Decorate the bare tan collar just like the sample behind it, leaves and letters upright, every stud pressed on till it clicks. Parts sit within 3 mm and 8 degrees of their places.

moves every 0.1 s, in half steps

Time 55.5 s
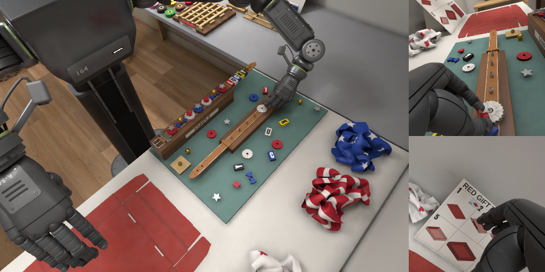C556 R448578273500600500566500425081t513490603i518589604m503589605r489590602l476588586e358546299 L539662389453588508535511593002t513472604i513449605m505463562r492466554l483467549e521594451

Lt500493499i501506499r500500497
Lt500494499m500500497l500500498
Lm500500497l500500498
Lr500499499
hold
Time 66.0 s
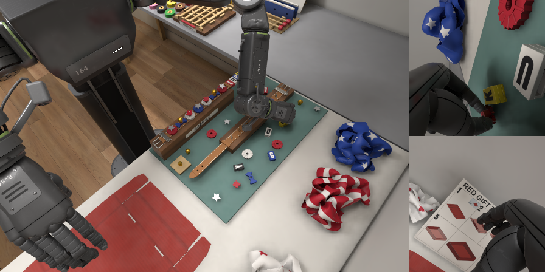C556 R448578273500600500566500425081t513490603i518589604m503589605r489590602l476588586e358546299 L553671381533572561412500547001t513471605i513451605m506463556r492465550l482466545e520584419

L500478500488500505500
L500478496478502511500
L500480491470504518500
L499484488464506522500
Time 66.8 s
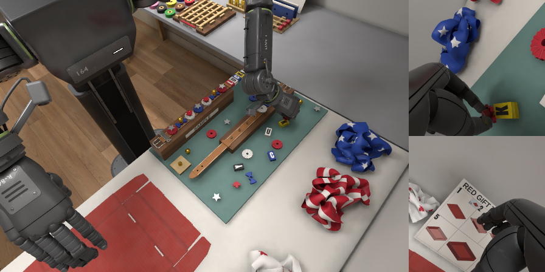C556 R448578273500600500566500425081t513490603i518589604m503589605r489590602l476588586e358547299 L553667377518593532414499551000t513469604i513452605m506463556r492465550l482466545e523582438

L502494488457506525500t500493498i501507498m500500498r500499499
L500496487456506527500r500500499
L500498487458508528500t499503501i500498501m500500507r500502506l500502506
L502498488458508528500t499500501i500501501
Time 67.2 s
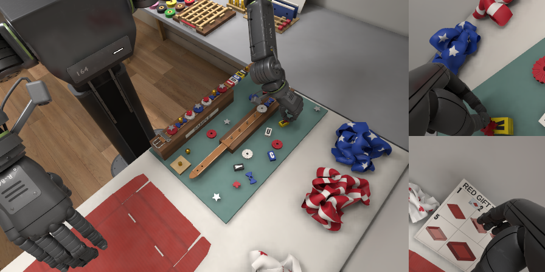C556 R448578273500600500566500425081t513490603i518589604m503589605r489590602l476588586e358547299 L553666373505600508416500554000t513466603i514455604m506463556r492465550l482466545e522583448

L502500488458506528500i500501501
L502500488457506529500t500498501i500503500r500500502
L501502485459506530500
L500502487459506530500t501495498i501506498l501500499
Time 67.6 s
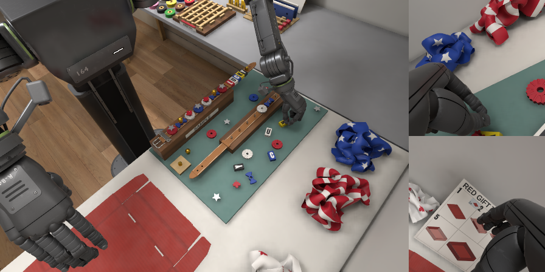C556 R448578273500600500566500425081t513490603i518589604m503589605r489590602l476588586e358547299 L553666370488598484418500558000t512466605i514456606m506463562r491466555l482467550e521585453

L499502486461506531500t501492497i502509497m500500497r500500497l501500498
L501502485463506528500t501492497e500510491
L505500487467504523500l501500498e494540508
L506500489472502519500m500500497r500500498l501500498e487564520
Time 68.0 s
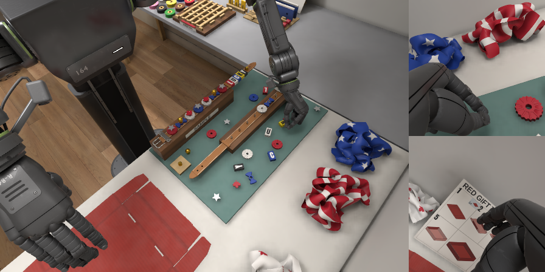C556 R448578273500600500566500425081t513490603i518589604m503589605r489590602l476588586e358546299 L553667367471589464421499561000t513465604i515457605m506463559r491466553l482467548e521587454

L502502492472502519500r500500498
L501504489469504524500m500500497r500500498l500500498
L500506487464506529500m500500497r500500498l500500498
L500510487462506530500r500499498
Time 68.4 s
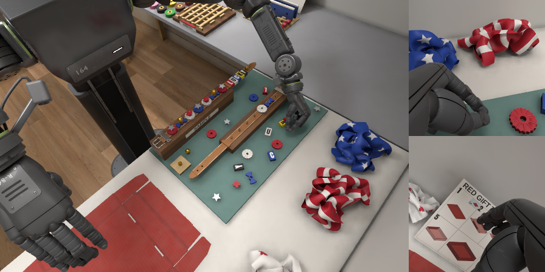C556 R448578273500600500566500425081t513490603i518589604m503589605r489590602l476588586e358546299 L553667364459577451422498563000t513465604i515457605m506463556r492466551l482467546e517601457

L500512487464506526500l500499499
L501516489471504521500r500499499l500499499
L499516493481502515500r500499499
L497512496489500508500l500499499
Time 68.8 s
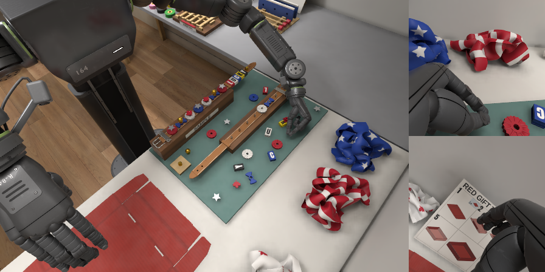C556 R448578273500600500566500425081t513490603i518589604m503589605r489590602l476588586e358546299 L554670362448561440424500566000t513465604i515457605m506463555r492465549l482466545e514613453

Lr500499499
hold
hold
L497482505e500500509
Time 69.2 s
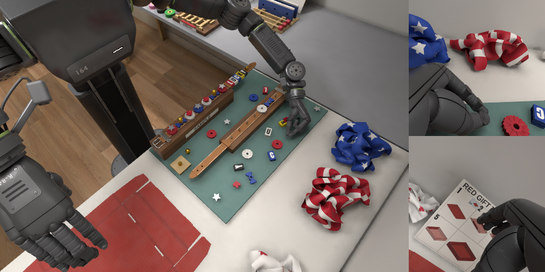C556 R448578273500600500566500425081t513490603i518589604m503589605r489590602l476588586e358546299 L553670362447559439424500565000t513465604i515457605m506463555r492465548l482466544e513614453

L498466512499502502500t501496498i500504498m500500501r500500501l500500501e499496520
L500466534497506501500t500504500i499496500m500500504r500501504e496498529
L503476554496508503500t500510500i498489500m500501506r500501503l500501504e491502529
L506490566496510503500t500510500i498489500m500501506r500501506l500501503e485512528
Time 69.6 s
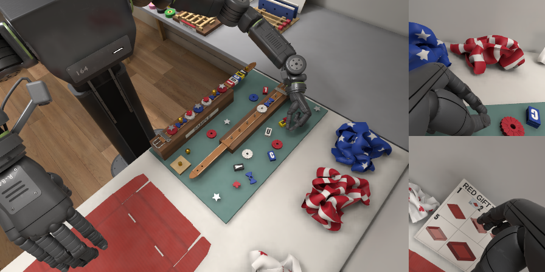C556 R448578273500600500566500425081t513490603i518589604m503589605r489590602l476588586e358547299 L554666366445558439426500567000t513468604i514454605m506463558r492465551l482466545e512614458

L506498569498512504500m499500504e486512522
L503508558498510504500i499496500l500500501e487518511
L502514544499508502500l500500501e488520501
L499514524
